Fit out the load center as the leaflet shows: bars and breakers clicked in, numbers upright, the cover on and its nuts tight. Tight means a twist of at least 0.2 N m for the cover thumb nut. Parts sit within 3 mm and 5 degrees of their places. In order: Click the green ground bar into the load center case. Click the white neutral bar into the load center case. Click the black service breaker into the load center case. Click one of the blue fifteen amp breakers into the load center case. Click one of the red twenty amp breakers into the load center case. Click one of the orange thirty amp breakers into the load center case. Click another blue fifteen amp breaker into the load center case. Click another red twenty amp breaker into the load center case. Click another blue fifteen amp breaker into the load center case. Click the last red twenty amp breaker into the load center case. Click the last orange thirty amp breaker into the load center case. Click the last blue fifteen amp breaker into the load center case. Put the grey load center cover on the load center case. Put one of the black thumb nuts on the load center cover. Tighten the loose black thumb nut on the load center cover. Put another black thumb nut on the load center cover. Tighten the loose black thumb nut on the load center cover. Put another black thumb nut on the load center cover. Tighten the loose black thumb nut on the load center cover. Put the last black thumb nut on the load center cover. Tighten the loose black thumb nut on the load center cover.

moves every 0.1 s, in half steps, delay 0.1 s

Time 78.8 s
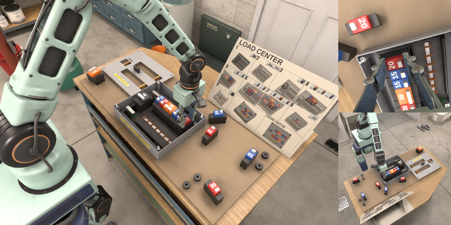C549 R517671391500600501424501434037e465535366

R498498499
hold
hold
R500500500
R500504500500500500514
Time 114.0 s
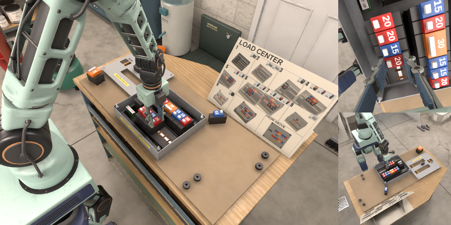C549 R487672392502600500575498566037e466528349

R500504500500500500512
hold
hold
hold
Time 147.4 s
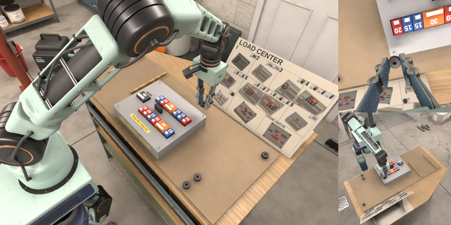C549 R533655399500600500432500573024e489543335

R502514501
R504530502
R502544501
R500550500
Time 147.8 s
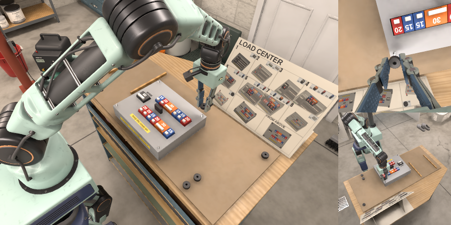C549 R533661399500600500432500573024e491546337

R500542500
R500530500
R500524500
R500520500
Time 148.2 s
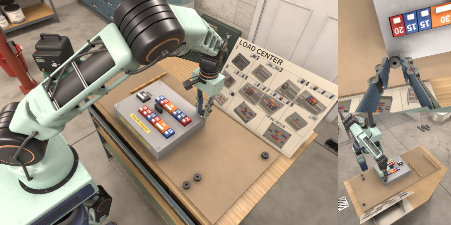C549 R533668399500600500432500573024e493549338

R500512500
hold
hold
R502504501500510500500
R502504501500528500500
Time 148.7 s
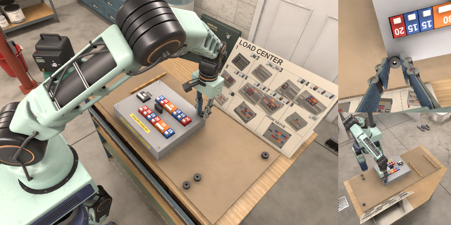C549 R533669399500600500432501574024e494550339

R502504501500560500500
R502504501500590500500
R502504501500606500500
R500504500500610500500
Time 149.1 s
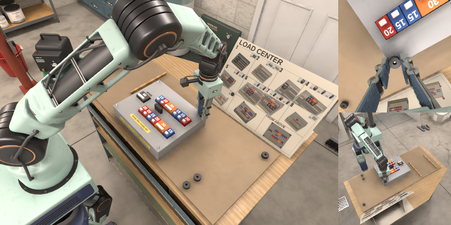C549 R533669399500600500467500594024e492548341

R501504498498610499500
R501504498498610499500
R501504498498610499500
R501504498498608499500
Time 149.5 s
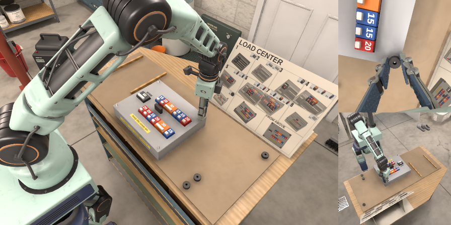C549 R533669399500600501547499589024e487545348

R501504498498606499500
R501504498497608501500
R501504498497610501500
R499504497498610499500
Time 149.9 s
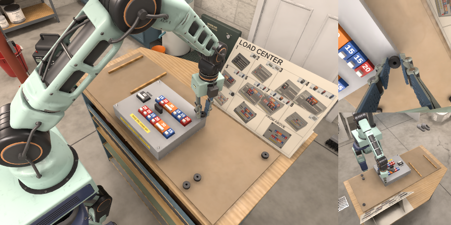C549 R533669399500600501596500527024e483543354

R499504497498608499500
R499504497498608499500
R499504497499608502500
R499504497499608502500
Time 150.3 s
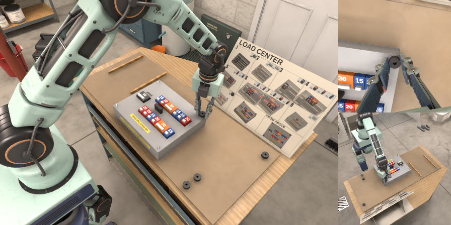C549 R533669399501600501580500440024e478543362

R499504497498608499500
R499502497498610499500
R499502497497610501500
R499502497497608501500
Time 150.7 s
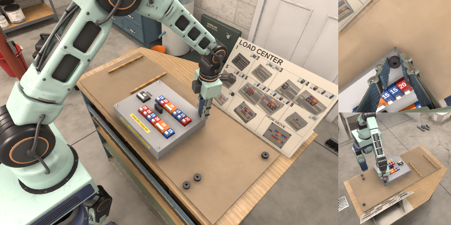C549 R533669399501600501521501402024e474543367

R499502497498608499500
R498502499498608499500
R498502499498606499500
R498502499498606499500
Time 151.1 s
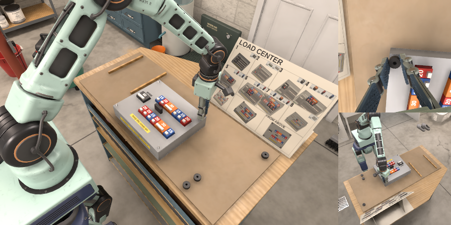C549 R533670399500600501443501418024e470544374

R498502499498606499500
R500502500500606500500
R500502500500606500500
R500502500498608499500
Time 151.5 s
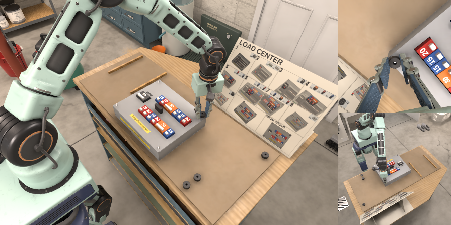C549 R533670399500600501401501484024e465547380

R500502500497608501500
R500502500498606499500
R503502499500608500500
R503502499500600500500
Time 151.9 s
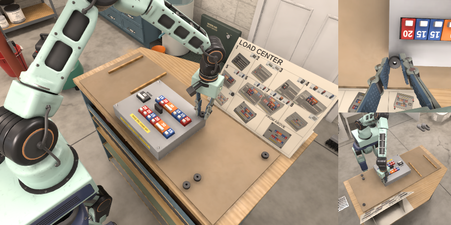C549 R533670399500600500427500569024e460552388

R503502499498560499500
R503500499498520499500
hold
hold
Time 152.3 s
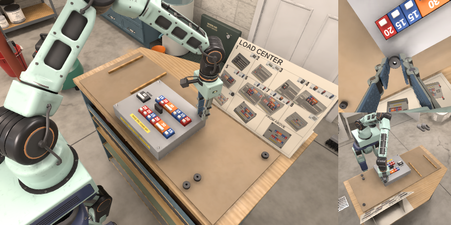C549 R533670399500600501458500591024e459553390

R503500499498488499514
R503502499498472499512
R500502500500440500500
R500500500502410501500
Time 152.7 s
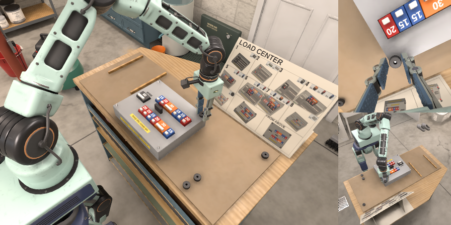C549 R533670399500600500444500583036e460552388

R500498500500396500500
R500498500500394500500
R500500500500396500500
R500500500502394501500
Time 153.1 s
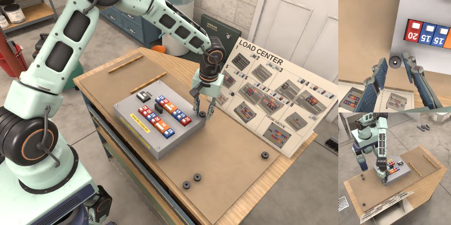C549 R533670399500600500405501530036e463549384

R500500500502396501500
R500500500500396500500
R500500500500394500500
R500500500499394502500
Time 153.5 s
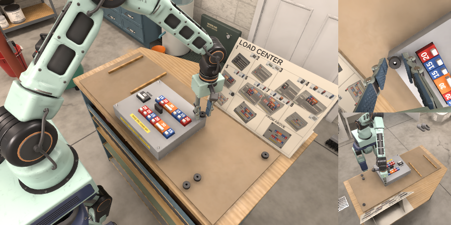C549 R533670399501600500417501444036e468545376

R500500500499394502500
R500500500502394501500
R500500500502394501500
R500500500500396500500
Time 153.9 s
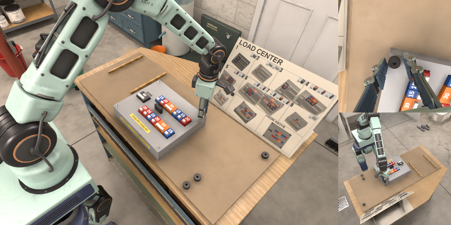C549 R533670399500600500474500403036e472544371

R499500502500396500500
R500500500501394503500
R501500498501396503500
R500500500500394500500
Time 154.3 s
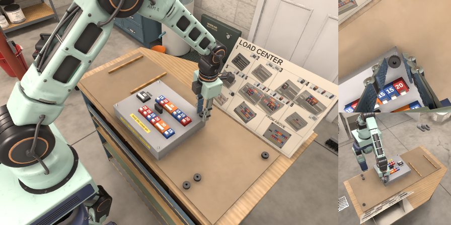C549 R533670399500600500551500414036e476543364

R499500502500396500500
R500500500502396501500
R501502498502394501500
R498502499500394500500
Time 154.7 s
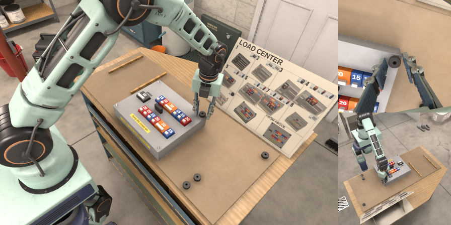C549 R533670399500600500599500487036e482543356

R499500502500396500500e515504479
R500500500502396501500
R500500500502394501500
R500500500500394500500
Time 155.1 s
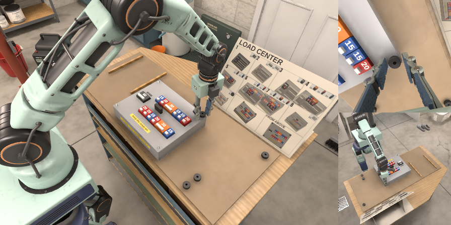C549 R533670399500600500578500562036e486544350

R500500500500394500500
R500500500500396500500
R500500500500396500500
R500500500502402501500
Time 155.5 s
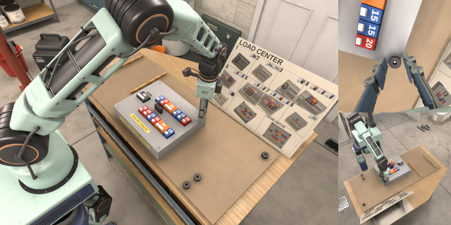C549 R533670399501600500519500598036e489546345

R500500500502440501500
R500500500500480500500
hold
hold
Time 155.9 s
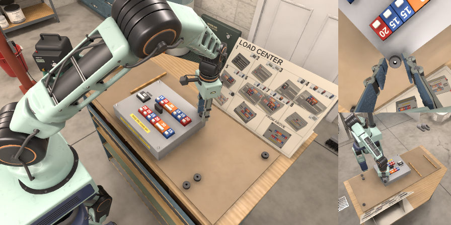C549 R533670399500600500472500596036e492548342

R501500498500512500477
R500500500500528500500
R499500502500560500500
R500500500500590500500
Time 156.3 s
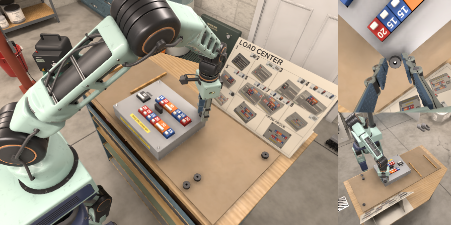C549 R533670399500600500482500598030e491548342

R501500498500604500500
R501500498498606499500
R501500498498606499500
R501500498498604499500
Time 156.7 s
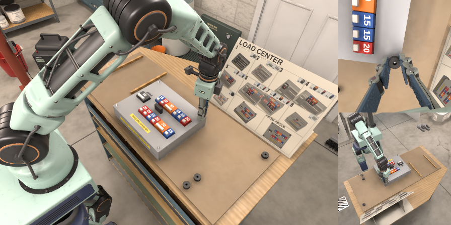C549 R533670399500600500553500585023e487545348

R501500498498604499500
R501500498498604499500
R501498498497606501500
R499498497497606501500
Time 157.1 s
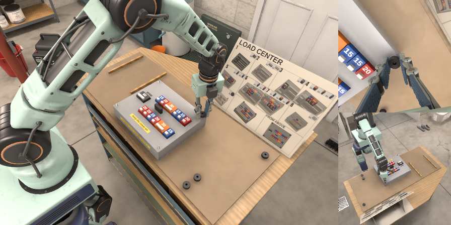C549 R533670399500600501598499521023e483543355

R499498497497606501500
R499498497497604501500
R499498497497604501500
R499498497497606501500
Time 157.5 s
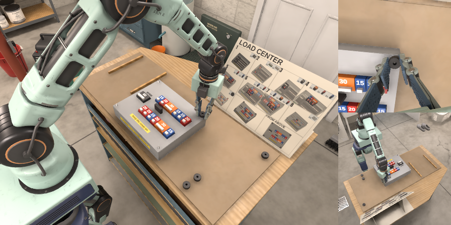C549 R533670399501600501577500436023e477543363

R499498497497604501500
R498498499498606499500
R498498499498606499500
R498498499498606499500
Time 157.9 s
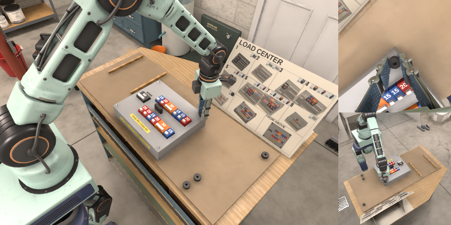C549 R533670399500600501518500402023e474543367

R498498499498606499500
R498498499498604499500
R498498499498606499500
R500498500497604501500
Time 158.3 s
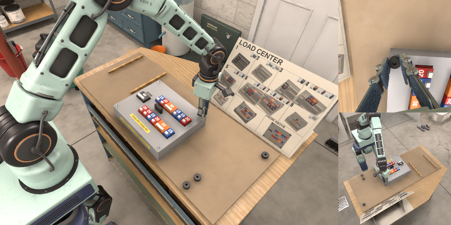C549 R533670399500600501433501426023e469545375

R500498500497604501500
R500498500498606499500
R500498500498606499500
R500498500498606499500
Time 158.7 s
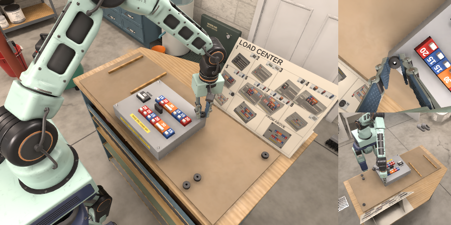C549 R533670399500600501400500496023e464548382

R500498500498606499500
R500498500498606499500
R502498501498604499500
R502498501498598499500
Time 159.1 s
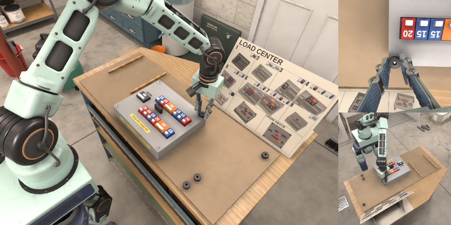C549 R533670399500600501428500570023e460552388

R502498501500560500500
R502498501500522500500
hold
hold
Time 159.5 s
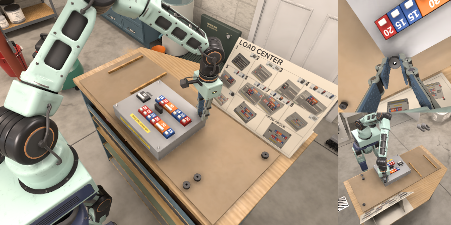C549 R533670399500600500458500591023e459554390

R502498501500488500514
R502498501500472500513
R500498500500440500500
R498500499499410502500
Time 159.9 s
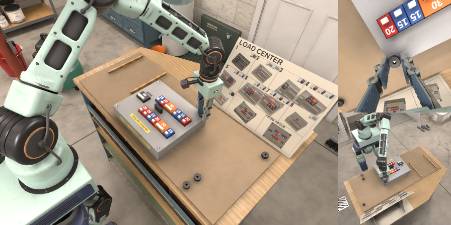C549 R533670399500600500445500583035e460552388

R499500497500398500500
R500500500500396500500
R500500500500396500500
R500500500500396500500e516488477
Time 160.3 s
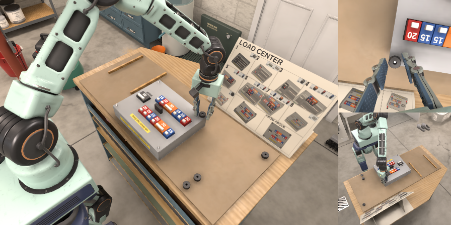C549 R533670399500600500402500522036e464548382

R501500498500398500500
R498500499501398503500
R500500500501398503500
R500500500500398500500
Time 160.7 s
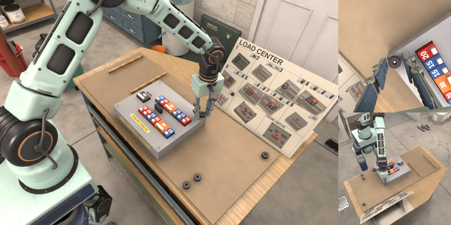C549 R533670399500600500411500455036e467546378

R500500500500398500500
R500500500502396501500
R502500501502396501500
R500500500500398500500
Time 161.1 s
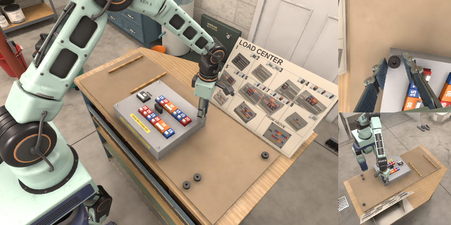C549 R533670399500600500479500402036e472544370

R498500499500398500500
R500500500499398502500
R500500500501400503500
R500500500502398501500
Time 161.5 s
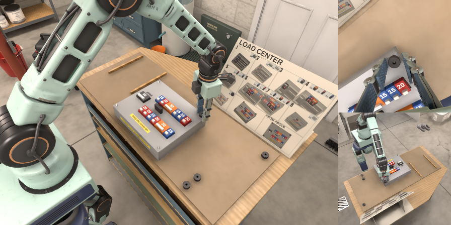C549 R533670399500600500554500416036e477543364

R500500500502398501500
R500500500500396500500
R500500500500396500500
R500500500500398500500
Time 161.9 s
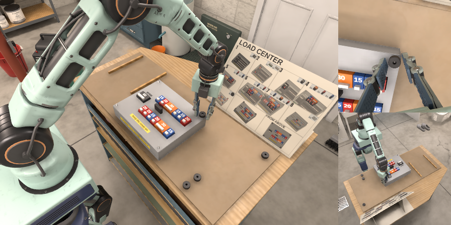C549 R533670399500600500598500478036e481543357

R500500500502398501500
R500500500502398501500
R500500500500396500500
R500500500500398500500
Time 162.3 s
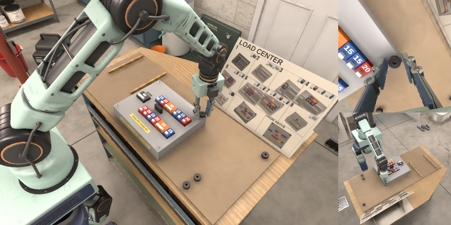C549 R533670399500600500589500545036e484544352

R500500500500398500500
R500500500500398500500
R500500500502396501500
R500500500502396501500
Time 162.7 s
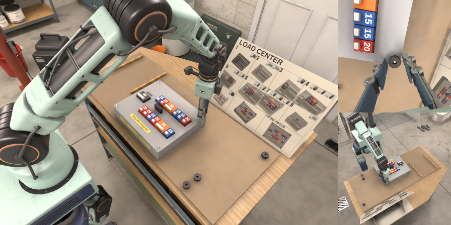C549 R533670399501600500532500595036e488546346

R501500498500396500500
R500500500500404500500
R500500500500442500500
R500500500500480500500
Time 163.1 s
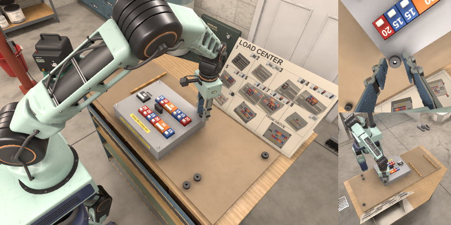C549 R533670399501600500456500590036e493549340

hold
hold
R500500500500512500477
R500500500500528500500
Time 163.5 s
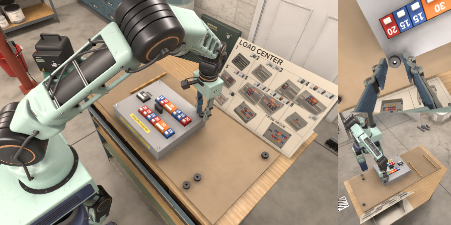C549 R533670399501600500449500586036e493549340

R500500500500560500500
R500500500500588500500
R500500500500600500500
R500500500500604500500
